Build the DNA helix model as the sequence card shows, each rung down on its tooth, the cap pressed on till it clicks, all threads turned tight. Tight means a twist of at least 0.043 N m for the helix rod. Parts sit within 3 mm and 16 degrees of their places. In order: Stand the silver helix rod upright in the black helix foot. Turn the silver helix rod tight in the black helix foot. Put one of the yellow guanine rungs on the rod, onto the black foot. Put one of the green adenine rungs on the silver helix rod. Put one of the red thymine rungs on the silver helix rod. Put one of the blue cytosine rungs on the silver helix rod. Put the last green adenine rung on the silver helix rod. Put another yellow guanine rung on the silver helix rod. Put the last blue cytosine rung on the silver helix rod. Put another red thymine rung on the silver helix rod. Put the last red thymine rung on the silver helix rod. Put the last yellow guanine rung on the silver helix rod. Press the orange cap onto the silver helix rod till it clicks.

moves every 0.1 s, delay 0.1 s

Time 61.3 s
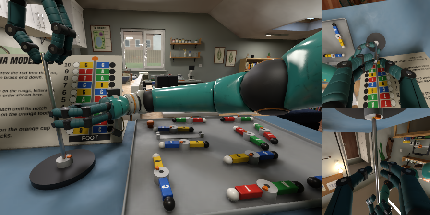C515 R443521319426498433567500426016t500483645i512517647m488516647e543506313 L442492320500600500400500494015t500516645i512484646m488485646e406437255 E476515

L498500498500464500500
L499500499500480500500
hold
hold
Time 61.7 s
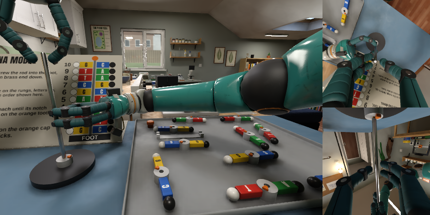C515 R443520320426498433567500426016t500483645i512517647m488516647e543506313 L441492320500600500417500444015t500516645i512484646m488485646e406434254 E476515

L500500500500500500500
hold
Lt500496500i500503500m500504500
Li500504500m500505500
L499501501500501500500t500496500i500504500m500505500
Lt500496500i500504500m500505500
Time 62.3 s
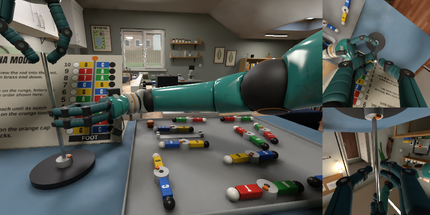C515 R443520320426498433567500426016t500483645i512517647m488516647e543506313 L441492320500600500418500443009t500513645i512487646m488488647e406434254 E476515

L500500500500502500500t500496500i500504500m500505500
L500500500500503500500t500496500i500499500m500505500
L500500500500505500500t500496500i500499500m500505500
L500500501500513500500t500499500i500501500m500501500
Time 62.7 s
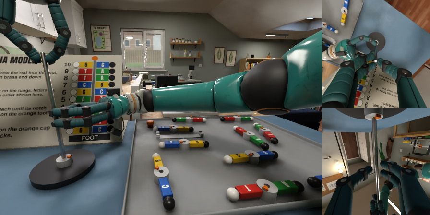C515 R443520320426498433567500426016t500483645i512517647m488516647e543506313 L441492320500600500416500446001t500509645i512488647m488493647e406435254 E476515

L501500501500523500500t500492496i500509497m500506497
L503500501500537500500t500485492i500515494m500511494
L504500501499550500500t500484491i500515493m500511493
L504500500499556500500t500485491i500515493m500510494
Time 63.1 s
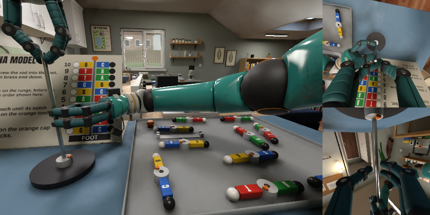C515 R443521320426498433567500426016t500483645i512517647m488516647e543506313 L441492320500600500401500486000t500506644i512490646m488498645e406436255 E476515

L504500499500558500500t500483490i500517492m500510494
L504500498500558500500t500481489i500518491m500512494
L504500498500558500500i500519491
L504500497499558500500
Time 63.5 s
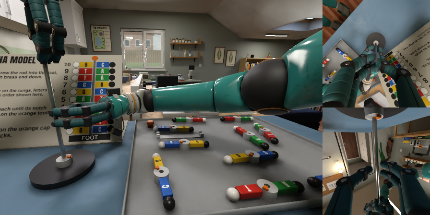C515 R443520320426498433567500426016t500483645i512517647m488516647e543506313 L443492320500600500424500566000t500505644i512490646m488500643e405440256 E476515

L503499496499558500500t500480488i500519491e499503500
L502500496500557500500e498501499
L501500496500558500500e496505499
L500500496500558500500m500512493e496506500
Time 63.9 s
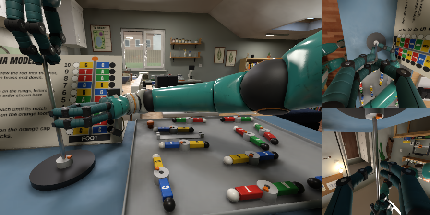C515 R443521320426498433567500426016t500483645i512517647m488516647e543506312 L444492319500600500500500600000t500505644i512490646m488500644e405442257 E476515

L500499496499558500500
L499499496499557500500
L498500496500557500500
L497500497500558499500
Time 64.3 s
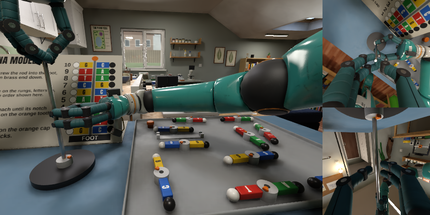C515 R443521320426498433567500426016t500483645i512517647m488516647e543506312 L443492317500600500576500565000t500505644i512490646m488500643e403444257 E476515

L497499498499558500500
L497499499499558500500
L497500499499557500500
L497500500500558499500
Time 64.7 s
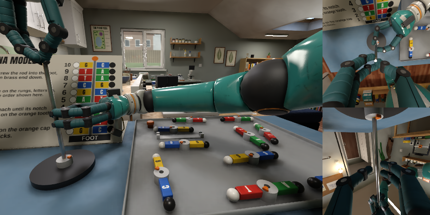C515 R443521320426498433567500426016t500483645i512517647m488516647e543506312 L442492317500600500599500486000t500505643i512490646m488500644e401447256 E476515

L497500501500558499500
L497500502499558500500t500481489i500520490
L498500502499557500500
L499499503500558500500
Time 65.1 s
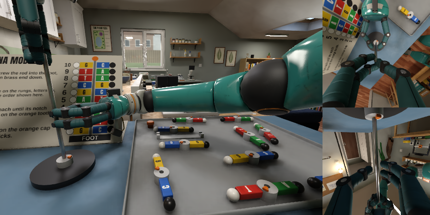C515 R443521320426498433567500426016t500483645i512517647m488516647e543506312 L440492317500600500554500416000t500505644i512490646m488500644e401450257 E476515

L499499503500557500500
L500500503499547500500e503499502
L501500502499535500500
L501499501500520500500
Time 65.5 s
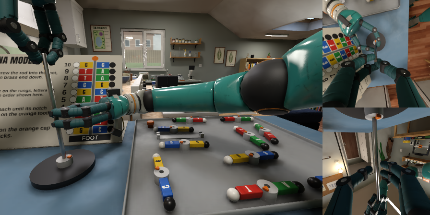C515 R443521320426498433567500426016t500483645i512517647m488516647e543506312 L440492319500600500483500402000t500505644i512490646m488500643e402451257 E476515

hold
hold
hold
Lt500490495i500511496m500506497
L500500499500499500500t500501500i500501500m500501500
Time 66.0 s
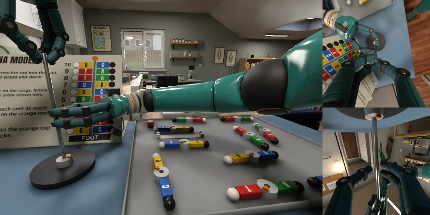C515 R443521320426498433567500426016t500483645i512517647m488516647e543506313 L440492319500600500472500404000t500505644i512490646m488500644e402451258 E476515

L500500499500498500500t500501500i500499500m500499500
L501500499500495500500t500502500i500497500m500497500
L501500499500486500500t500503499i500497499m500496499
L500500499500476500500t500507500i500494500m500490501
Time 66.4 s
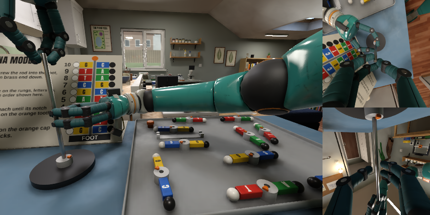C515 R443521320426498433567500426016t500483645i512517647m488516647e543506313 L440492319500600500478500403000t500508644i512487647m488498644e401451257 E476515

L500500498500461500500t500508501i500495500m500489502
L501500497500449501500i500499500m500490502
L502500496500444501500i500501500m500494502
L503500497501443500500
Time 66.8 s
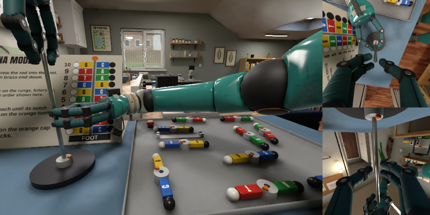C515 R443521320426498433567500426016t500483645i512517647m488516647e543506313 L440492318500600500538500408013t500515645i512483646m488487646e401450257 E476515

L503500498501442500500m500498501
L503500498501442500500
L503500499500442500500
L503500500500442500500e502491498
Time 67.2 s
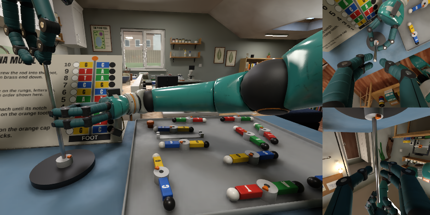C515 R443521320426498433567500426016t500483645i512517647m488516647e543506313 L442492317500600500595500468014t500516645i512484646m488485647e401448256 E476515

L504500501501442500500
L504499501501442500500
L503500502500442500500
L502500504500442500500
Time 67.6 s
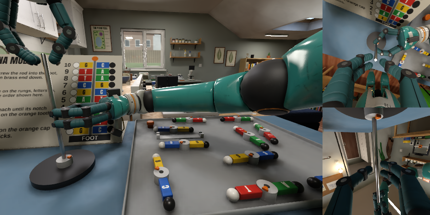C515 R443521320426498433567500426016t500483645i512517647m488516647e543506312 L443492317500600500586500551014t500516645i512484646m488485647e402445256 E476515

L502500504501443500500
L501500503501443500500
L500500503500443500500
L499500504500442500500
